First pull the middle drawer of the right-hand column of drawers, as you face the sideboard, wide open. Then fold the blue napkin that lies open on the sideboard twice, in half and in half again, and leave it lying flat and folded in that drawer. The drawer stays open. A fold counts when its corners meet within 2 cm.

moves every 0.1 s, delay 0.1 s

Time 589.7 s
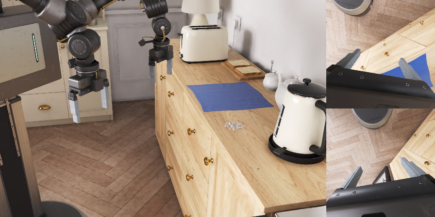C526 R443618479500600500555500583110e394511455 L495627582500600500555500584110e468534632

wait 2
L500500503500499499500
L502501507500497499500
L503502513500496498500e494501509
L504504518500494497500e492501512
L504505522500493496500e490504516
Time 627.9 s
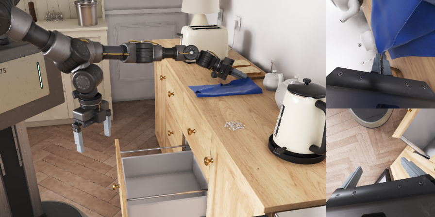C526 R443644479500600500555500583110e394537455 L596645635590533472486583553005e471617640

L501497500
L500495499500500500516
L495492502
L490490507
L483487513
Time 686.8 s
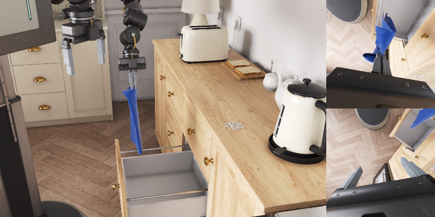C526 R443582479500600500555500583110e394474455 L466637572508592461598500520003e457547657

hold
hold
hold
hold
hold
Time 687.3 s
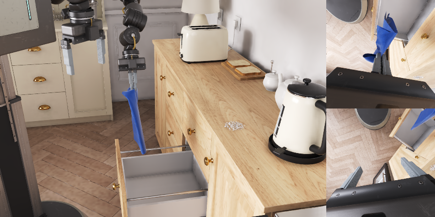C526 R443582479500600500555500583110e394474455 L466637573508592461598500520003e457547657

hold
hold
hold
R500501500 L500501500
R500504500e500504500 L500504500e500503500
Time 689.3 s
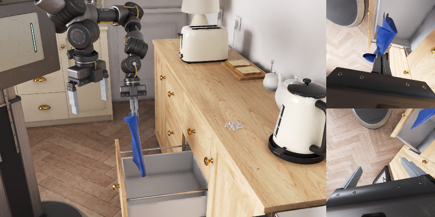C526 R443613479500600500555500583110e395503455 L466668573508592461598500520003e457576656

R500519500e499520500 L500519500e499520501
R500521500e500522500 L500522500e500521500
R500521500e499522500 L499522500e500521500
R500522499e499522500 L500521500e500522501
R500522499e499522500 L499522500e499522501
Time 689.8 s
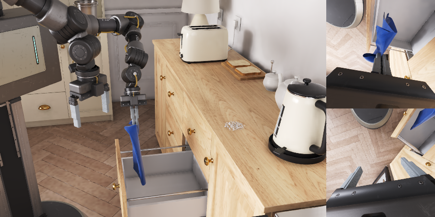C526 R443623479500600500555500583110e395514455 L466679572508592461598500520003e457587656

R499522500e500522500 L499522500e499522501
R499521500e500522500 L500521500e500521500
R500522500e500523500 L500522500e500522500
R500523500e500523500 L500523500e500523500
R500524500e501523500 L500523500e500523500
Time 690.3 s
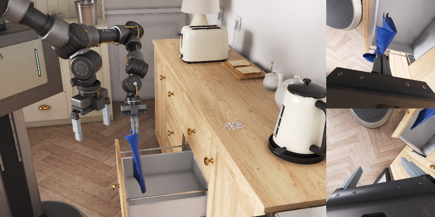C526 R443635479500600500555500583110e395526455 L466690573508592461598500520003e457598656

R499523500e500522500 L500522500e500522500
R500521500e500522500 L500521499e500522500
R500519500e499520500 L500519500e499521501
R500516500e497518500 L500516500e499518501
R500511500e497513501 L499511500e499513501
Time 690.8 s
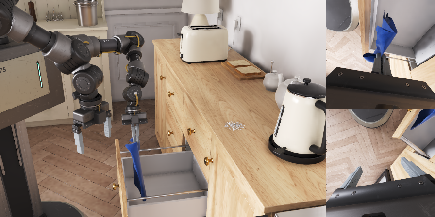C526 R443646479500600500555500583110e395537455 L466701573508592461598500520003e457610656

R499506500e498508500 L500506500
hold
hold
hold
hold
hold
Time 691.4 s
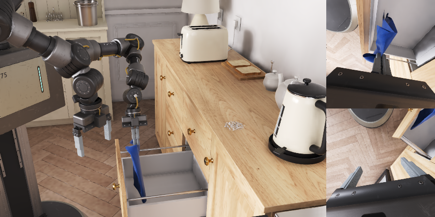C526 R443648479500600500555500583110e394540455 L466703573508592461598500520003e457613657

hold
R500500500
hold
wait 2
L503509500499503500500
L508517500499506500500
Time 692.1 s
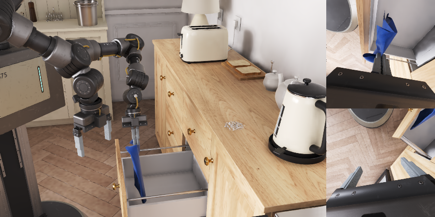C526 R443648479500600500555500583110e394541455 L466703573508592461598500520003e457613657

L513520502499507499500
L518518503500506498500
L522515504500504497500
L526513504500503497500
L530512506501501496500
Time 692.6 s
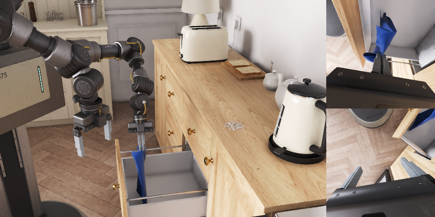C526 R443648479500600500555500583110e394541455 L474712574506591459599498510003e458618655

L533512506501500495500
L534512506501499494500
L534512506501498494500
L533515506501497493500
L532518506501497492500
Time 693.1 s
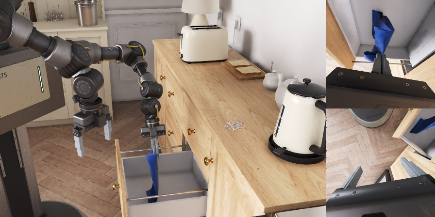C526 R443648479500600500555500583110e394541455 L488718576512591460599491509003e459622653

L530523506501497492500
L529526506501496492500
L524529504501496493500
L521531503500496495500
L516533503500497497500
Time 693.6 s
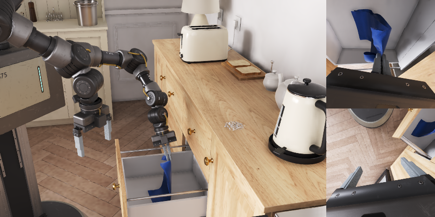C526 R443648479500600500555500583110e394541455 L505730580527589463596477515003e460631649

L512535503e502523485
L508536502500499501500e503522483
L505536501500499502500
L500535500500499504500
L495533499499499506500
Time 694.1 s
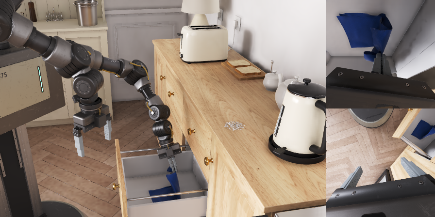C526 R443648479500600500555500583110e394541455 L511748581529589463596477518003e461643641

L489529498499499507500
L483525497499500508500
L479519496499500508500
L477514495499500508500
L475510496499500508500
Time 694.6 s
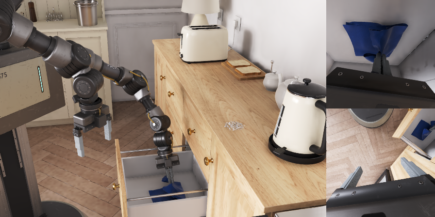C526 R443648479500600500555500583110e394541455 L505762580518591462598489519003e461652633

L476507495499500507500
L484504497499500505500
L493501499
hold
hold
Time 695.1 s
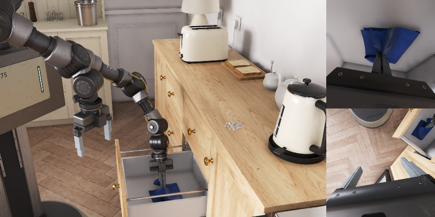C526 R443648479500600500555500583110e394541455 L496766578509591460598499519003e459654633

hold
hold
hold
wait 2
L504494495500494500500
L506490490500489500500
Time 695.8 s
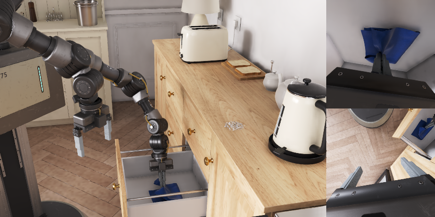C526 R443648479500600500555500583110e394541455 L496766578509591460598499519003e459654633

L506490488500487500500
L503494490500489501500
L498502493499491501500
L493510495499493500500
L491515496500495500500
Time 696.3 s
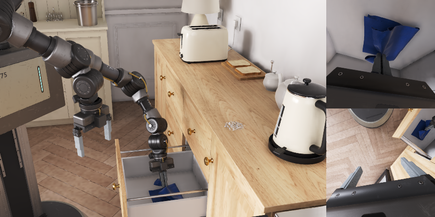C526 R443648479500600500555500583110e394541455 L498762573515591462593500537003e459654634

L494515497500496500500
L497515498
L501514500
L503513499
L504512499
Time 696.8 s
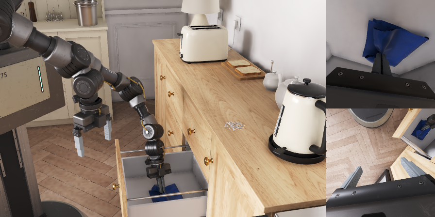C526 R443648479500600500555500583110e394541455 L496770572517591463591500542003e456660630

L503511499
L502509500
hold
hold
hold
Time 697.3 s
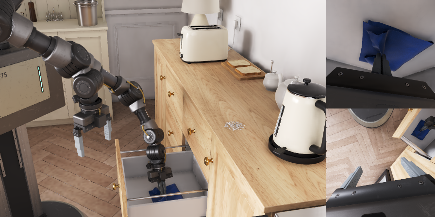C526 R443648479500600500555500583110e394541455 L497775572517591463591500542003e456664626

hold
L498501499501500500510
L496501498500500500521
L494501497
L494500498500499500520
L494500497
